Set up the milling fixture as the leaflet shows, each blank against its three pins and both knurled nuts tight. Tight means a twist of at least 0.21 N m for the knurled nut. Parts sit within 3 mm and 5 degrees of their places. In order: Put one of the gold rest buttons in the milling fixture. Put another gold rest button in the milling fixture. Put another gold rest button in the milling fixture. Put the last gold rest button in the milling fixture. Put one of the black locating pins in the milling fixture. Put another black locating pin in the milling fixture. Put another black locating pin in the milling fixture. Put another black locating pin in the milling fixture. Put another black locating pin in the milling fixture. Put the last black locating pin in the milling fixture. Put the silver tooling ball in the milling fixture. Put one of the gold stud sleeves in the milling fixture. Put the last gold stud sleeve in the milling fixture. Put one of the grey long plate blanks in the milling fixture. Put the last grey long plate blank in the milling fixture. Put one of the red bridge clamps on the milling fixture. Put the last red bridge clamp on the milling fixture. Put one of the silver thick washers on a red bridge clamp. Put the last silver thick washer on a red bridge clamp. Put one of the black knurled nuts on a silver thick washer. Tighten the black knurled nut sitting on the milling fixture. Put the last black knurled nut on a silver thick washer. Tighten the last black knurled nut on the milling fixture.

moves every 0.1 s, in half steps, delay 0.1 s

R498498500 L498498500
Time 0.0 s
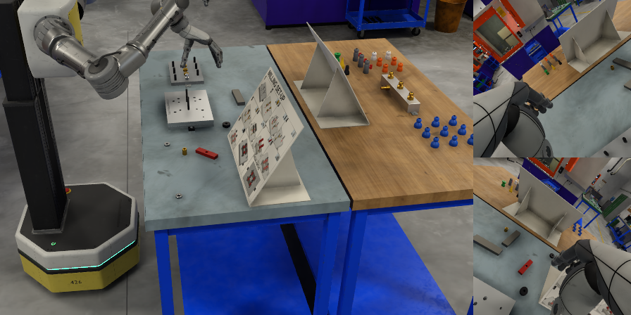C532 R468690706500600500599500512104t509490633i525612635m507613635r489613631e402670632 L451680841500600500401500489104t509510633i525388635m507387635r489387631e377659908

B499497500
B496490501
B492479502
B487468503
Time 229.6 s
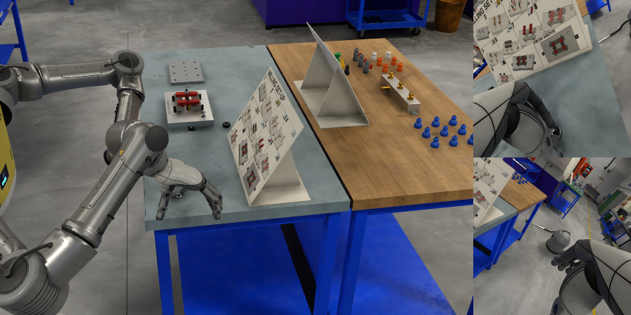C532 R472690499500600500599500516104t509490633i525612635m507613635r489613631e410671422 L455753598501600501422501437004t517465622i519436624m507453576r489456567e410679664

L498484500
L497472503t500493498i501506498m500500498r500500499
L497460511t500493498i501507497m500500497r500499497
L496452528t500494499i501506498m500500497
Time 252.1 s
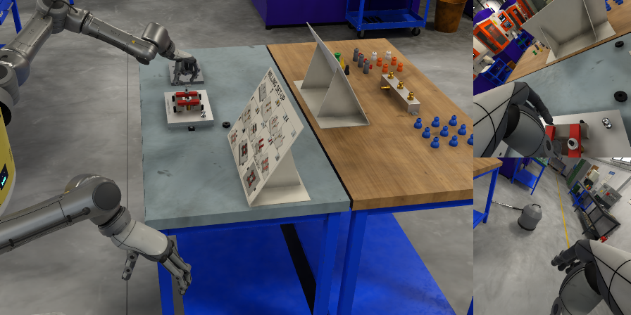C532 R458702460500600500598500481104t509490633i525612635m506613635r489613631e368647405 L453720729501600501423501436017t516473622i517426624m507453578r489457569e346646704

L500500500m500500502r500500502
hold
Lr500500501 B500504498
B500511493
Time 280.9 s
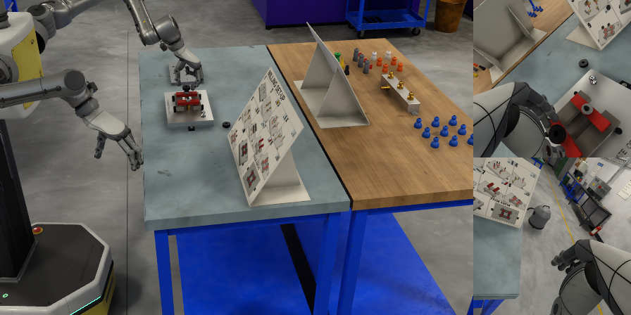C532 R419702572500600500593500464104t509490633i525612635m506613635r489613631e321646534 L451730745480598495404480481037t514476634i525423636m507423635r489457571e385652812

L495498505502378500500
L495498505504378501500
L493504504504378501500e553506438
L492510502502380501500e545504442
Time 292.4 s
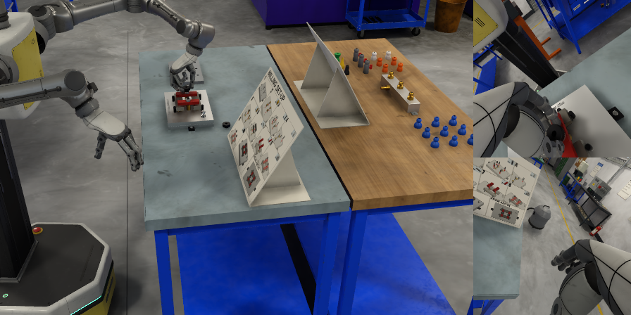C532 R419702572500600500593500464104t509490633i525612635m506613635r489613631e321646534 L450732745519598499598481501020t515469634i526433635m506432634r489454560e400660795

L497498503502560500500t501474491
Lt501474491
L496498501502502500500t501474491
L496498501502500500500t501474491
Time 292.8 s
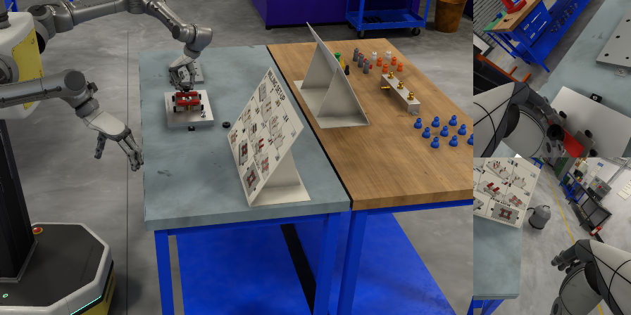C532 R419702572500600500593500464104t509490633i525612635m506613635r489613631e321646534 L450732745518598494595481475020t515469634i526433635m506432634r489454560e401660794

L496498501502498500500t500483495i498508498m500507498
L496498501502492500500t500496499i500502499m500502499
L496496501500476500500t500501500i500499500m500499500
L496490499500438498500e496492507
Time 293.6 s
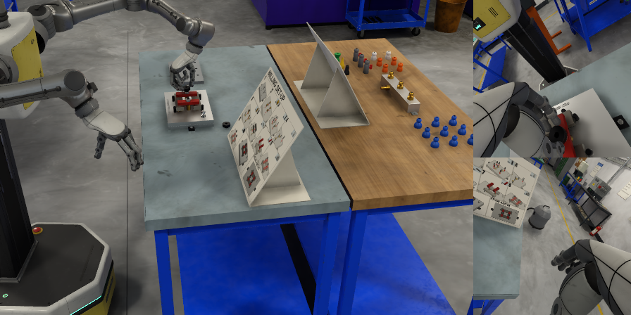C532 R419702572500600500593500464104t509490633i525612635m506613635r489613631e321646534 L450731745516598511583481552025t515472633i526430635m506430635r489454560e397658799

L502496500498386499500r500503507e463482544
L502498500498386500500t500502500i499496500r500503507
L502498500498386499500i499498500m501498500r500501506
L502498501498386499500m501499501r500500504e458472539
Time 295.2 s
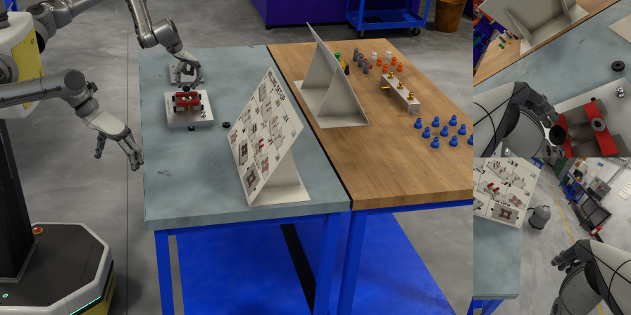C532 R419702572500600500593500464104t509490633i525612635m506613635r489613631e321646534 L451731746484598488420480443036t514475634i525423635m507423636r489457571e388649808

L495498503502386500500
L495504503502388501500e547502441
L495512503502390501500
L494508501504424501500
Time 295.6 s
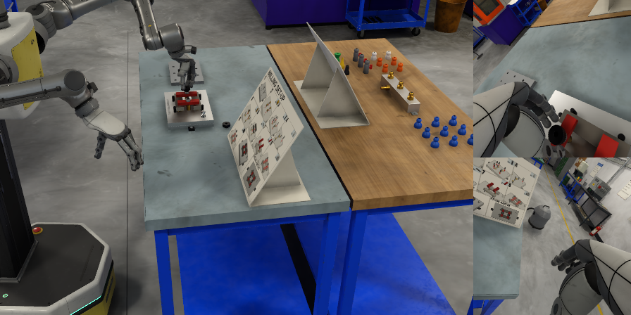C532 R419702572500600500593500464104t509490633i525612635m506613635r489613631e321646534 L451732746498598480486480403036t514475634i525423635m507423636r489457571e397649798

L496504501502468501500
hold
L497498503
Lm500502500
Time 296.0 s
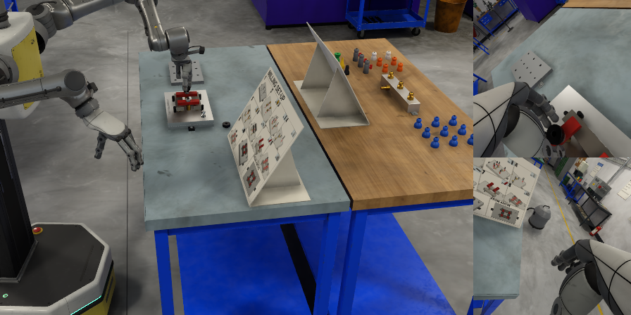C532 R419702572500600500593500464104t509490633i525612635m506613635r489613631e321646534 L450732746500598481500481402036t514475634i525423635m507423636r489457571e398650796

Lt500497501i500503501m500505500
Lt501494501i500507501m500506500
Lt501491501i500510500m500506500
Lt501495500i500506500m500506500
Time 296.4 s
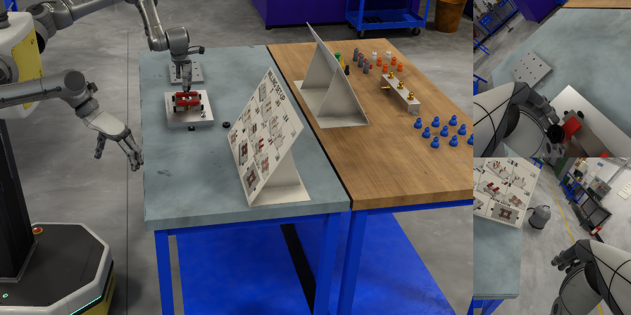C532 R419702572500600500593500464104t509490633i525612635m506613635r489613631e321646534 L450732746500598481500481402026t515471635i525429636m507429636r489457571e398650796

L499498502500498500500t500496499i500503499m500502499
Lt502483494i499508497m499508496r500500498
Lt503471489i498513495m499512494r500500497
L499498502500504500500t503471489i498513495m499513494r500500497
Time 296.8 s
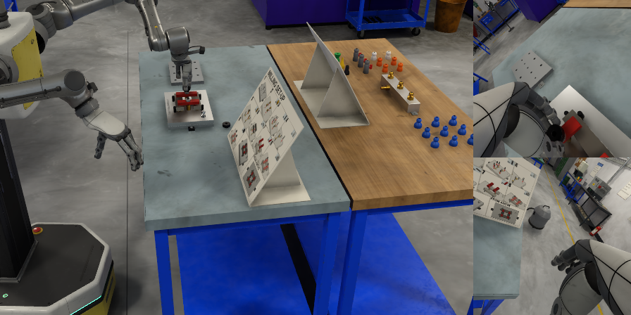C532 R419702572500600500593500464104t509490633i525612635m506613635r489613631e321646534 L451732746500598481501481402021t515469634i526432635m506431635r489457569e398650796

L499498502500538500500t503469488i498515495m500514494r500500497
L501498504500582498500t503468488m500515494r500500497
L503498503498608499500t503469488r500500497e467496543
L504498501498616500500t503470488i497514495m499513494r500500497
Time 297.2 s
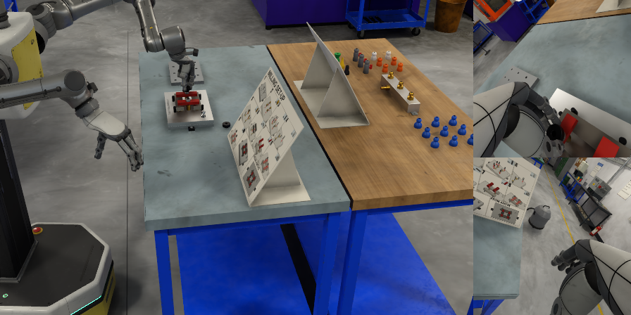C532 R419702572500600500593500464104t509490633i525612635m506613635r489613631e321646534 L451732746491598483455481413020t515469634i526433635m507432635r489457566e394650801

L504498499500616500500t502472490i497512496m499511495r500499497
L501498498498616499500t502474491i498511497m500510496r500499497e455500550
L501498498498616499500t502475491
L500498498498616499500t502476492i498510497m500509497r500499498
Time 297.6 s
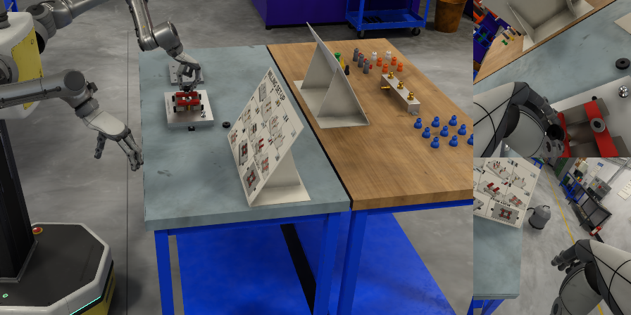C532 R419702572500600500593500464104t509490633i525612635m506613635r489613631e321646534 L451732745481598497405480476020t515469634i526433635m507432634r489456562e386649811

L499498496496616499500t501478493e471496526
L499498496496614501500t501479493i498509497m499508497r500499499
L497498497498610500500t501479493m500508497r500498499
L497498497498604499500t501479493
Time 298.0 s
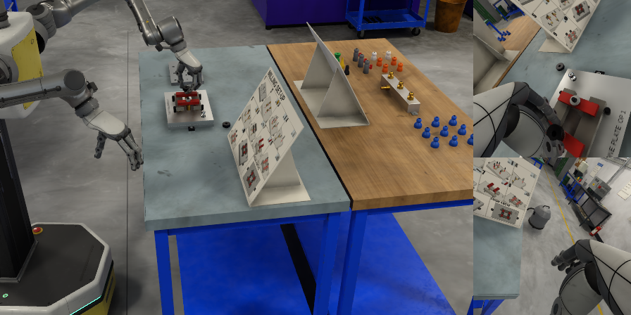C532 R419702572500600500593500464104t509490633i525612635m506613635r489613631e321646534 L451733745484598512418480554021t515469634i526432635m506432635r489454561e381647814

L497498497496600501500t501478493i498510497
L495498497498600500500t501476492m500509497e521522487
L495498497498602500500t502475491i498511496m500509496
L494498499499608502500t501475491
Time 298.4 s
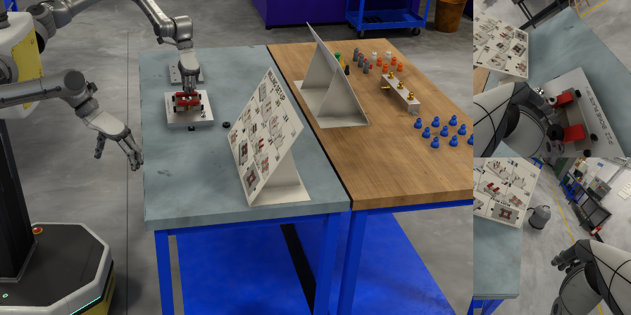C532 R419702572500600500593500464104t509490633i525612635m506613635r489613631e321646534 L451733745496598519475481595021t515469634i526432635m507432635r489453560e384650813

L494498499500614502500t501475491
L494498499500616502500t502474491i497512496m500511496
L492498500500616502500t502473490i497514496e549528449
L492498502500616502500t502472490e548520445
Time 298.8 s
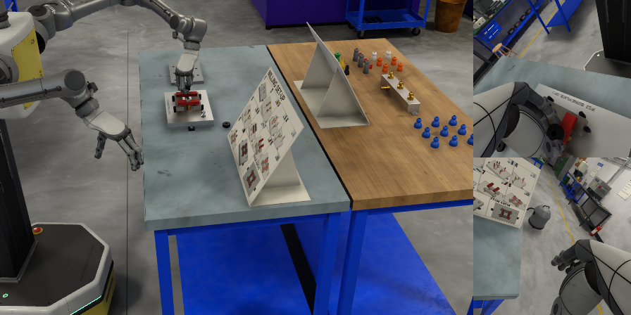C532 R419702572500600500593500464104t509490633i525612635m506613635r489613631e321646534 L450733745512598515553481583020t515468634i526432635m507431635r489453560e393657805

L492498502502616501500t502472490e546516443
L493498504502616501500t501474490i498513495e542508444
L495498505502616501500t501475491i498512496m500510496e533500451
L495498505502616501500t501476492i498511496m500509496
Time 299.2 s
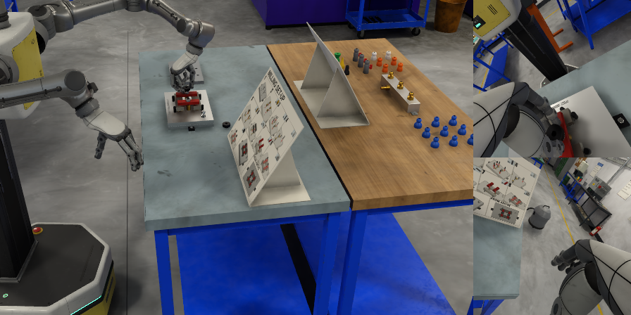C532 R419702572500600500593500464104t509490633i525612635m506613635r489613631e321646534 L450733745519598502597481516020t515469634i526433635m507432635r489453560e400659796

L497498505502602500500t501477492e518498471
L497498503502560500500t501477493i498510497m499508497
Lt501477492
Lt501477492
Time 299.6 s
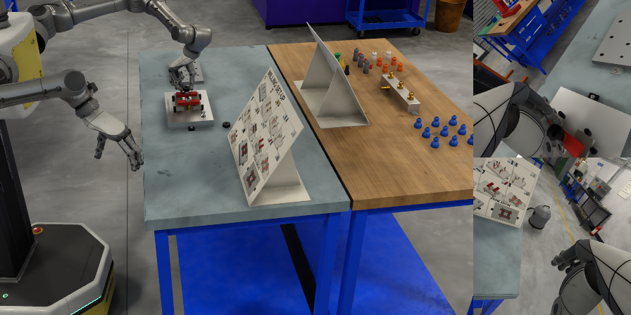C532 R419702572500600500593500464104t509490633i525612635m506613635r489613631e321646534 L450733745518598493593481469021t515469634i526432635m506432634r489453560e402658793

Lt501477492m500508497
Lt500485496i499507498m500506498
L496498501500492500500t500496499i500502499m500501499
L496496501500476500500t500501500i500499500m500499500
L496490499500436500500
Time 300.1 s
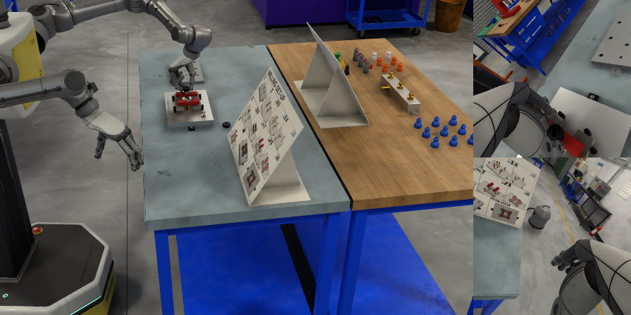C532 R419702572500600500593500464104t509490633i525612635m506613635r489613631e321646534 L450733745518598495594481473022t515470634i526432635m506431634r489453560e402658793

L495484497500402498500t500500499i500499500m500499500
L497488497500386500500t500501500i500499500e480492528
L500494498498386500500t499503500i500497500m500496500e475488533
L501498498498384500500t499506500i500493500m500494500r500502504
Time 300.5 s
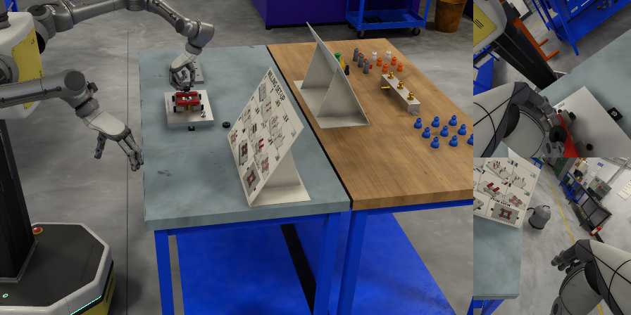C532 R419702572500600500593500464104t509490633i525612635m506613635r489613631e321646534 L450731745518598508590481539025t515471634i526430635m506430634r489453560e398657798

L501498498498384500500t499504500i499494500m500494500r500503507e465488543
L502498500498384499500m501496501r500503507
L502498501498384499500r500501506e457474543
L502498501498384499500i500499500r500501504
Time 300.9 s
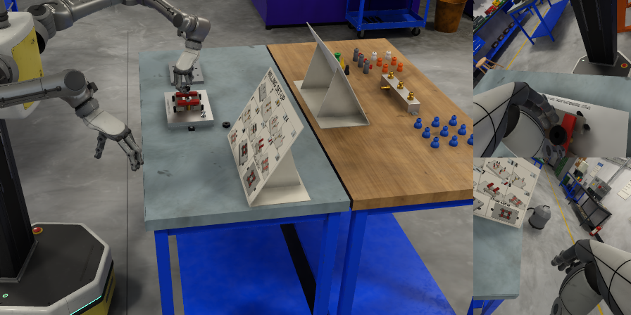C532 R419702572500600500593500464104t509490633i525612635m506613635r489613631e321646534 L451731745506598519532480593036t514476634i525424635m507423635r489456567e390652807

L502498501498386499500r500500503
L500498502498392499500e466464523
L501498504497398497500r500500501
L500498502499400496500
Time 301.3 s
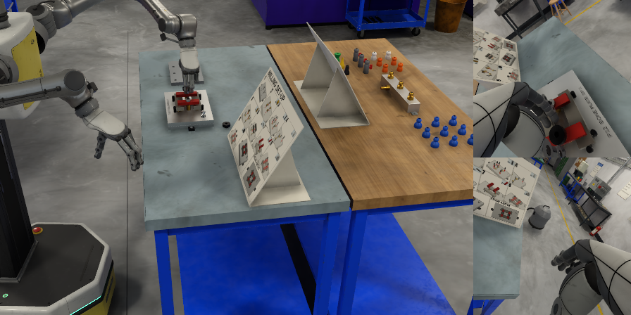C532 R419702572500600500593500464104t509490633i525612635m506613635r489613631e321646534 L451731745490598518456480587037t514476634i526423635m507423635r489456571e383645812

L499498502500400498500
L499498504500396498500
L499500506500390498500
L499500506500386498500e521512485
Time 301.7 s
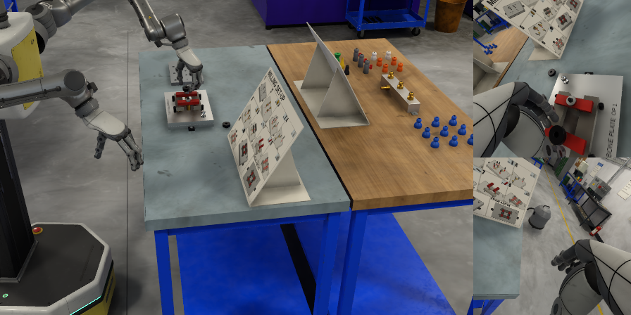C532 R419702572500600500593500464104t509490633i525612635m506613635r489613631e321646534 L451730745481598507408480534037t514476634i526423635m507423635r489457571e381646814

L499500504500384498500
L499498504501384498500e540500461
L497498505502384500500
L495498505502384500500
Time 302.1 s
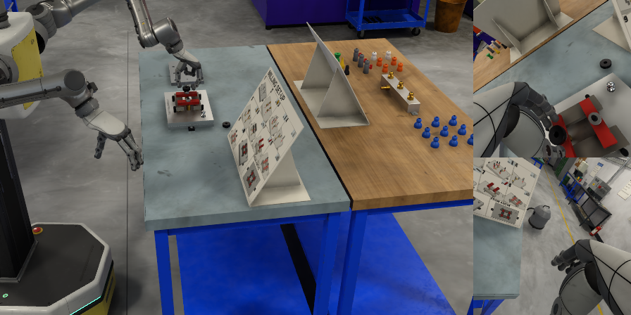C532 R419702572500600500593500464104t509490633i525612635m506613635r489613631e321646534 L451731746483598490413480455037t514476634i526423635m507423635r489457571e388646807

L493498504502386501500e548498443
L493504504502386501500e547498439
L495510503504384501500e545504440
L494512501504412501500
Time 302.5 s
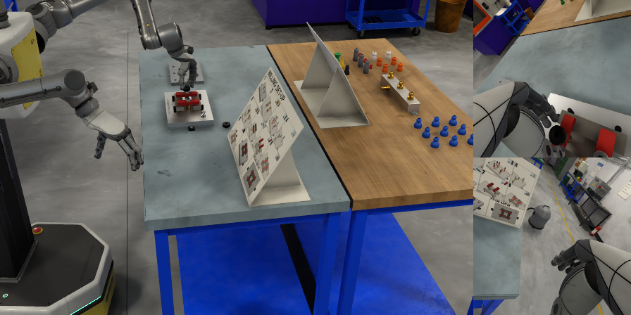C532 R419702572500600500593500464104t509490633i525612635m506613635r489613631e321646534 L451731746496598480475480405037t514476634i526423635m507423635r489457571e397646797

L496504501502458501500
hold
hold
hold
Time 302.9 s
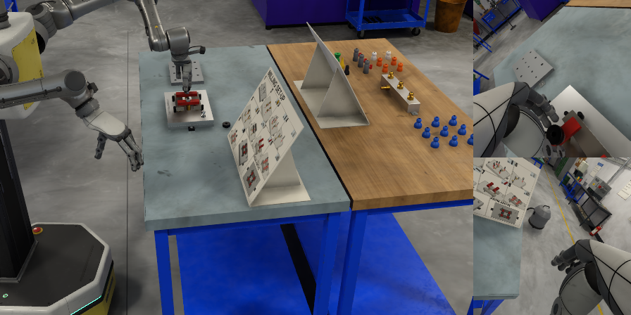C532 R419702572500600500593500464104t509490633i525612635m506613635r489613631e321646534 L451732746501598481503481402037t514476634i526423635m507423635r489457571e398647794

L498500500
Lt500499500i500502500m500502500
Lt501495500i500505500m500506500
Lt501492500i500508500m500509500
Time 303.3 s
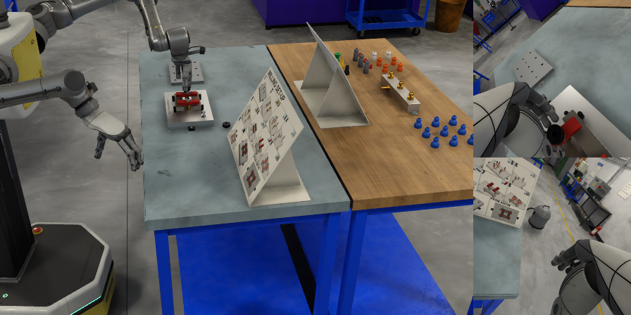C532 R419702572500600500593500464104t509490633i525612635m506613635r489613631e321646534 L451733746500598481503481402035t514475634i526424635m507424635r489457571e399647794

Lt502490500i500510500m500511500
Lt501491500i500505500m500506500
Lt500500499i500501500m500502499
Lt501486496i499506498m499508496r500500499
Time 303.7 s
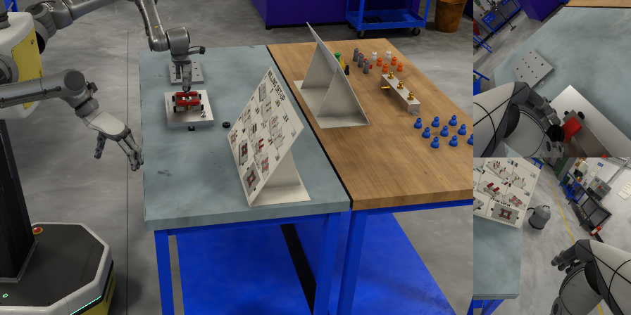C532 R419702572500600500593500464104t509490633i525612635m506613635r489613631e321646534 L451732746501598481503481402023t515470635i526431636m507431637r489457571e399647794

Lt503472490i498513496m499515493r500500497
L499498502500510500500t504464485i497517493m499519491
L500498502500552500500t504465486i497516494r500500497
L502498501498594500500t504464485i497517494m499519492r500500497
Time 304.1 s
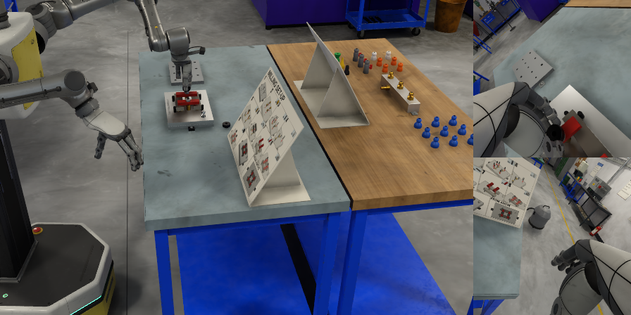C532 R419702572500600500593500464104t509490633i525612635m506613635r489613631e321646534 L451733746499598481496481402020t515469634i526433635m507432635r489457568e398647796

L502498501498614499500t504465485r500500497e464498548
L502498500498618499500t504464485r500500497
L501498498498618499500t504464485m499518492r500499497
L501498498498618499500t504464485r500499497e457504550
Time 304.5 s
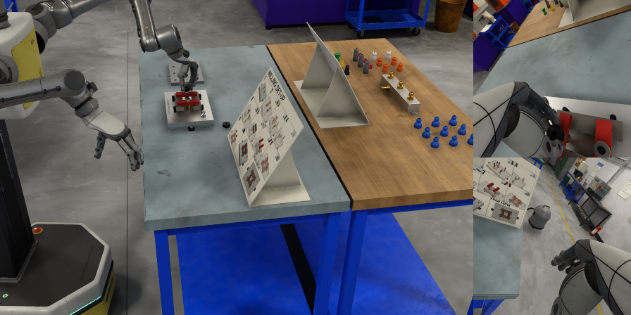C532 R419702572500600500593500464104t509490633i525612635m506613635r489613631e321646534 L451733745485598488426481436020t515469634i525433635m507432636r489457565e390648806

L500498498498618499500t504464485r500499497
L499498496498618500500t504464485r500499498
L497498497496616501500t504464485e474490521
L497498497496612501500t504464485r500498499
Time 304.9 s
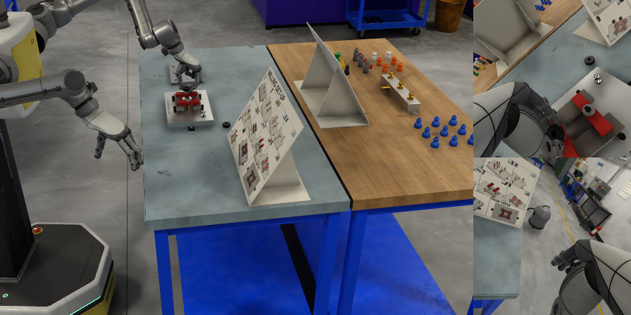C532 R419702572500600500593500464104t509490633i525612635m506613635r489613631e321646534 L451733745480598504403480514020t515469634i525433635m506433635r489455561e382646813

L497498497498606499500t503464485
L496498499498602500500t503464485
L496498499498598500500t503464485m500517492e518512487
L496498499499598502500t503464485e524534488
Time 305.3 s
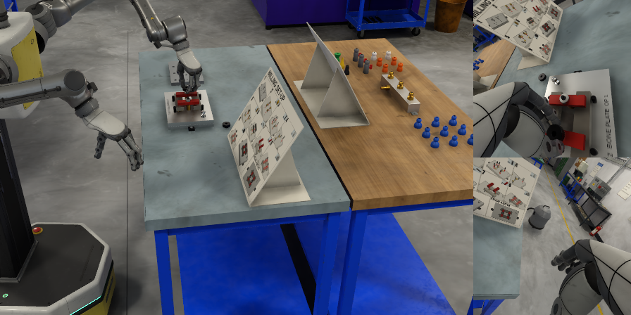C532 R419702572500600500593500464104t509490633i525612635m506613635r489613631e321646534 L451733745489598516440481578020t515469634i525433635m506433635r489453560e383645813

L496498499500602502500t503464485
L494500499500608502500t503464485
L492500500500614502500t503465485
L492500502501618504500t503465485e550538453
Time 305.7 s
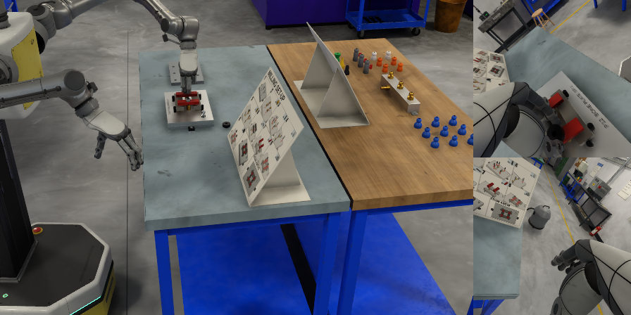C532 R419702572500600500593500464104t509490633i525612635m506613635r489613631e321646534 L450733745503598519509481598020t515469634i526433635m507433635r489453560e389654809

L493500504501620504500t503465485e552526444
L493498504502620501500t503464485e550520443
L493498504502620501500t503464485e544516444
L495500505504620501500t503464485e538504445
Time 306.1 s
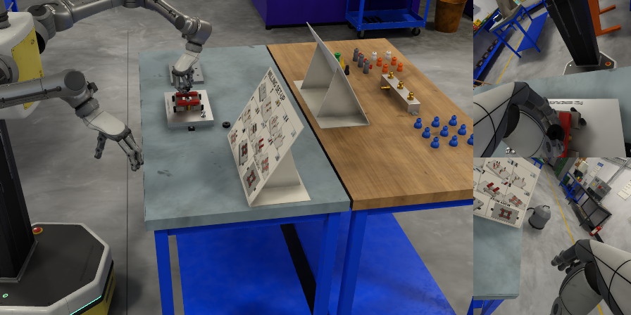C532 R419702572500600500593500464104t509490633i525612635m506613635r489613631e321646534 L450733745517598510580481557020t515469634i525433635m507433635r489453560e397658799

L495500505504620501500t503464485m499516493
L498498507504620499500t503465485e522498464
L498498509504606499500t503465485
L498498511504562499500t502465486i498519493m500511495
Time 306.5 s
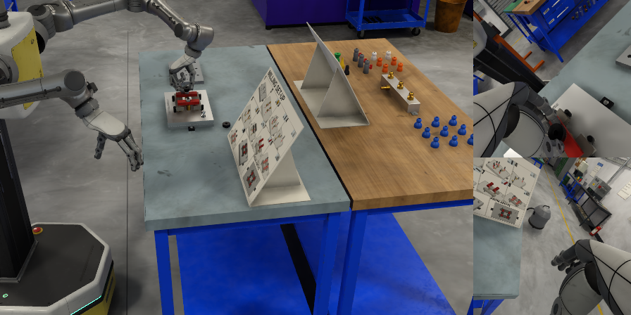C532 R419703571500600500593500464104t509490633i525612635m506613635r489613631e321646534 L450733744519598494595481477019t515469634i525430636m506436635r489453560e401658793

Lt502466486i498521492m500510495
L501498512502504500500t502467486m500506497
Lt501468486
Lt501467486
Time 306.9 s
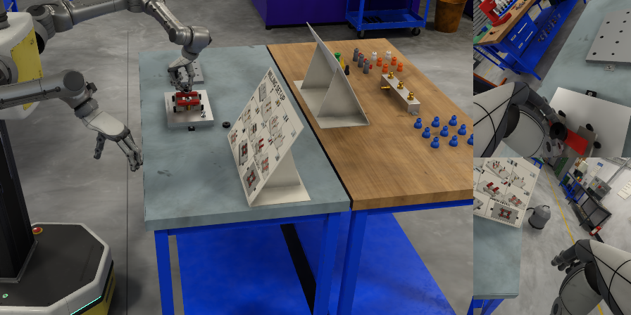C532 R419702571500600500593500464104t509490633i525612635m506613635r489613631e321646534 L450733744516598491590481460017t516468634i524430635m506439634r489453560e402658792

L501498512501498498500t500478493i499514496m500504498
L501498512501492498500t500495499i500504500m500501500
L501498512501488498500t500501500i500499500m500499500
hold
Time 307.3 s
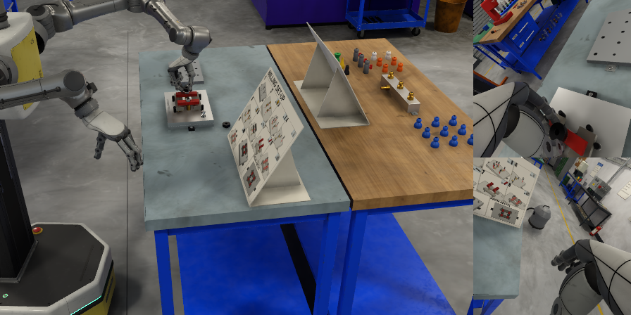C532 R419702571500600500593500464104t509490633i525612635m506613635r489613631e321646534 L450733744517598492591481464020t515470634i525429636m506438635r489453560e402658792

L500496508500484500500t500499499
L499490504500446500500t500499499i500499499m500500499e500494500
L499486502502408500500t500501499i500496500m500497499e492490510
L498486500502390500500t499504500i500493500m501490500r500502504e486492520
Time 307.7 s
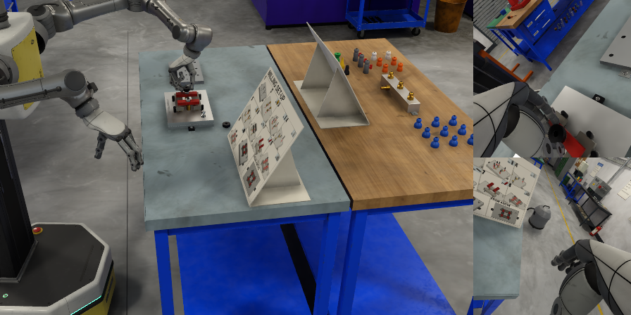C532 R419702572500600500594500465104t509490633i525612635m506613635r489613631e321646534 L450732745519598500598481497025t515471634i524427635m506433635r489453560e401656794

L500494498500386500500t499506500i501493500m501488499r500501506e482496527
L500506498498388500500t499504501i501497500m501488500r500501506
L500510498498402500500t500501500i501500500m501496500r500501506e474498535
L498506500498440500500i500502500m500501501r500502505
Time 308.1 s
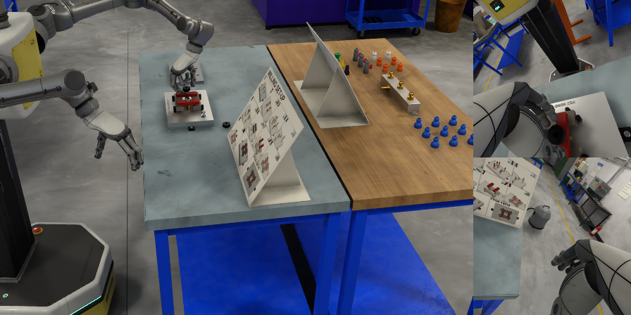C532 R419702572500600500593500464104t509490633i525612635m506613635r489613631e321646534 L450733745514598514573480566039t514477634i525422635m507420634r489455568e396656801

L498500500t500499500
hold
hold
hold
